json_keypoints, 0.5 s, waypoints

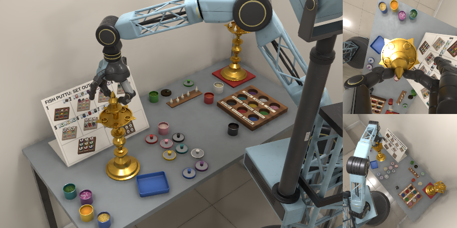R 447 637 350, -3 1 -100, 79 61 -2, 17, tips 0 -24 157, 30 95 176, 0 16 156, -30 94 176. Base. Camera -792 842 1284, 74 -25 -63, -32 -95 0
{"arm": {"points": [450.2, 635.2, 469.7, 432.0, 625.1, 350.1, 461.3, 647.9, 349.4], "thumb": [0.0, -23.9, 156.7], "index": [30.3, 95.0, 175.9], "middle": [0.0, 16.5, 156.1], "ring": [-30.3, 94.0, 175.9]}, "base": [0.0, 0.0, 0.000]}

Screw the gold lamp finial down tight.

{"arm": {"points": [450.3, 636.7, 469.1, 437.9, 631.0, 349.3, 455.4, 644.6, 348.9], "thumb": [0.0, -19.0, 155.5], "index": [30.3, 94.8, 176.0], "middle": [0.0, 11.8, 155.0], "ring": [-30.3, 94.1, 175.8]}, "base": [0.1, 0.0, 0.000]}
